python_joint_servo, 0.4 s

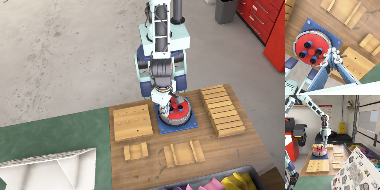R joints 1 32 -9 101 7 47 -63, 523 -65 137, 0 0 -100, 77 -64 -1, 0. Torso joints 430. Base. Camera 1024 -134 903, -63 -2 -77, 13 98 -13
arm.servo_j([0.012, 0.563, -0.155, 1.767, 0.116, 0.825, -1.098])
arm.gripper.move(0.000)
torso.move(0.430)
base.move(0.000, 0.000, 0.000)

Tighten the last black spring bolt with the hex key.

arm.servo_j([0.079, 0.468, -0.124, 1.931, 0.087, 0.746, -1.269])
